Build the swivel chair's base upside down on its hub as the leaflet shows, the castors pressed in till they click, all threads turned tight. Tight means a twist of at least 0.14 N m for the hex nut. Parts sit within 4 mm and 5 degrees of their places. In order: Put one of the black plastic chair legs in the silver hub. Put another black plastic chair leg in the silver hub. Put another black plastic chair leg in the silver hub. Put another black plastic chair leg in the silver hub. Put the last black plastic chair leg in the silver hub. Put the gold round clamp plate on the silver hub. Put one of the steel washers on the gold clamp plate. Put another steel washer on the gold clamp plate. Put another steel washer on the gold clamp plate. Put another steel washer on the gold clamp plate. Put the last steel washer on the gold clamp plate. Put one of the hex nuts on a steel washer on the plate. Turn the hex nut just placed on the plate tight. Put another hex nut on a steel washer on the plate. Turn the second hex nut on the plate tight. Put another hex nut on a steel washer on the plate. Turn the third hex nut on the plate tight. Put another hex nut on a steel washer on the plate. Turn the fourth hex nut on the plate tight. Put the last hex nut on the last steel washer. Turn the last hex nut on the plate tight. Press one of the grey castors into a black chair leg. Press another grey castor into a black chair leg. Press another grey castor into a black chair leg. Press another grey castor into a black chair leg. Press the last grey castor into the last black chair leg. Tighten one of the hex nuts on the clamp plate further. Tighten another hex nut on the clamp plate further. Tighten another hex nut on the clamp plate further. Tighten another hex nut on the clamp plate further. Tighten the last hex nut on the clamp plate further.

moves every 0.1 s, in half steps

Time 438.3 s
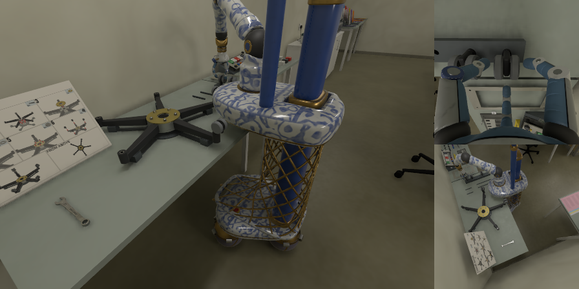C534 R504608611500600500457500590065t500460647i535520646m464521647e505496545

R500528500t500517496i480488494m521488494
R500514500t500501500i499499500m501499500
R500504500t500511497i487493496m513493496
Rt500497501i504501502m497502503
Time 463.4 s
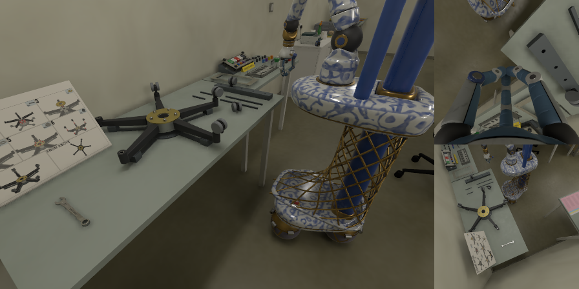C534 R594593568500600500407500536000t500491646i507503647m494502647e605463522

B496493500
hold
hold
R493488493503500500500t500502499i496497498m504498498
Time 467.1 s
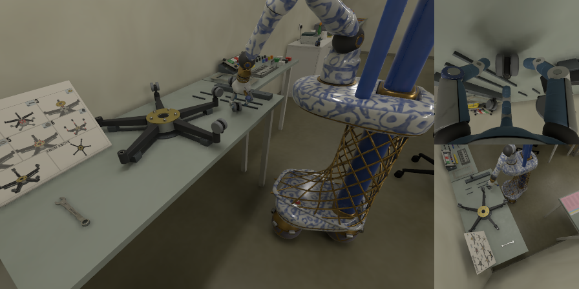C534 R523614515491593536404483521066t500459647i536521647m464521647e568488466

R495524513488500496500t500503500i498499500m503499500
R496528512t500504499i495497499m505497499
R498526511t500515496i482490495m518490495
R499518506t500501500i499499500m501499500
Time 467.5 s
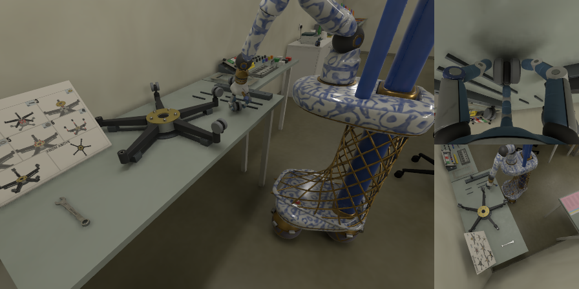C534 R522619518493595531404485522056t500465646i530517645m467519646e564490474

Rt500503500i497498500m507496499
Rt500502500i497497500m506497499
R502504499t500505499i494496499
Rm508496499
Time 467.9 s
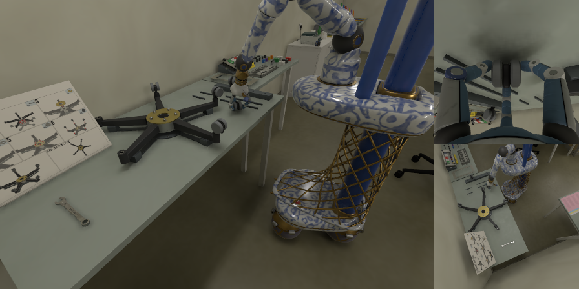C534 R522619518492595531404485522055t500466646i529517646m466519646e563491474

Rm508495499
Rt500504499i494496498m509495498
Rt500505499i493495498m510494498
Rt500506499i492494498m511494498
R502500499t500507498i491494497m512493497
R502488499t500508498i490493497m514492497
R502472499i489493496m514492496
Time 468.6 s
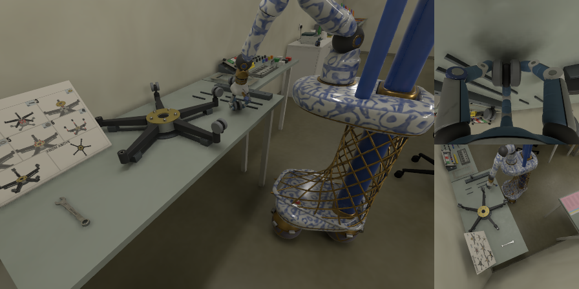C534 R522618518492595531403485522050t500466646i528517646m471517646e564490474

R502458499t500510497i487492495
R500450500t500511497i486491495
R500448500t500512496i485490494m511494496
R500450500
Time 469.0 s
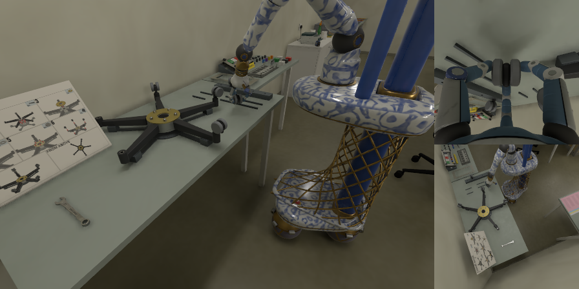C534 R522609518492595531404485522049t500467646i527517646m471516645e569483474

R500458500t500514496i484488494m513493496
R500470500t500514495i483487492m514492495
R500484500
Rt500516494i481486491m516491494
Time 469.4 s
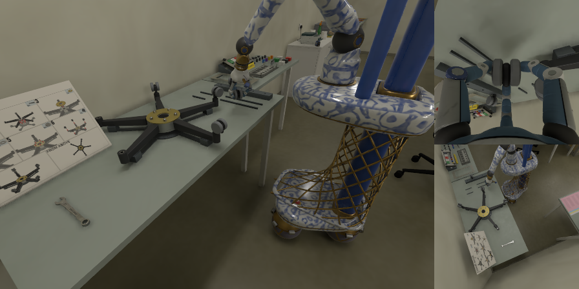C534 R522602518492595531403485522049t500467646i527517646m472516645e573479474

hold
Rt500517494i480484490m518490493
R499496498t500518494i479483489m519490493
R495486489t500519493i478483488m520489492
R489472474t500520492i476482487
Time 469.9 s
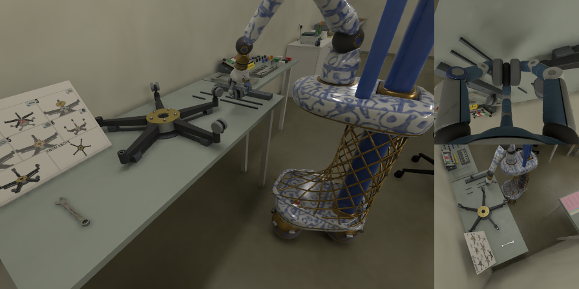C534 R521601517493595531403486522048t500467646i527516645m473516645e573479474

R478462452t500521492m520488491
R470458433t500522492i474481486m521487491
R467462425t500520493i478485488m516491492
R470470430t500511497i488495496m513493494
